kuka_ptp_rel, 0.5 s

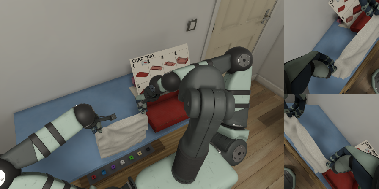R joints 149 24 68 123 58 -22 7, 385 -46 263, -23 7 -97, 97 13 -22, 0, tips 13 38 102, 14 48 105, 3 45 104, -11 41 103. L joints 146 46 70 130 70 -19 -9, 386 153 250, -23 -8 -97, -97 13 22, 0, tips 15 -40 101, 18 -52 105, 3 -52 104, -11 -47 102. Torso joints 764. Base. Camera -87 206 911, 62 -33 -71, -47 -88 0

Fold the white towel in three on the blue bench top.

R: PTP_REL {A1 0.10, A2 -0.07, A3 0.09, A4 -0.08, A5 0.11, A6 -0.67, A7 0.06}
L: PTP_REL {A1 0.23, A2 0.27, A3 0.15, A4 0.55, A5 0.09, A6 -0.09, A7 0.33}
